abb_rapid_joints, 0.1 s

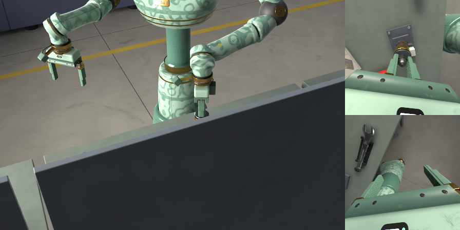R joints 8 1 5 91 42 -122 37, 380 -276 1091, 0 0 -100, 0 -100 0, 110. L joints 11 30 -46 91 57 -93 -4, 314 209 1027, 0 0 -100, -95 -30 0, 23. Torso joints 708. Base. Camera 1418 590 1927, -72 -32 -62, -38 92 -4
T_ROB_R: MoveAbsJ [7.8,0.8,5.3,90.9,42.4,-122.3,36.9], vmax, fine, tool0;
T_ROB_R: g_MoveTo 110.0;
T_ROB_L: MoveAbsJ [10.6,29.8,-45.7,91.5,56.7,-93.4,-3.9], vmax, fine, tool0;
T_ROB_L: g_MoveTo 23.4;
Set_torso [708.5];
Set_base [0.0,0.0,0.0];

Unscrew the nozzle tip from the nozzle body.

T_ROB_R: MoveAbsJ [7.6,0.8,5.3,91.2,42.3,-122.3,36.9], vmax, fine, tool0;
T_ROB_L: MoveAbsJ [6.9,27.0,-39.3,92.0,54.7,-96.3,20.6], vmax, fine, tool0;
T_ROB_L: g_MoveTo 11.3;
Set_base [0.1,0.1,0.0];
